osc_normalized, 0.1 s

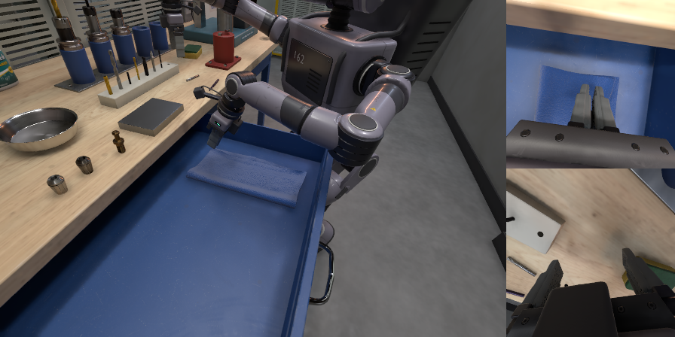R 486 -364 960, 0 0 -100, 0 -100 0, 94. L 496 80 827, 27 -29 -92, -74 -67 -1, 8. Camera 676 666 1260, -36 -66 -66, -90 43 6

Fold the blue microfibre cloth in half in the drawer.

[0.000, 0.000, 0.000, 0.000, 0.000, 0.000, -1.00, -0.012, -0.021, -0.009, -0.006, -0.002, 0.006, 0.81]
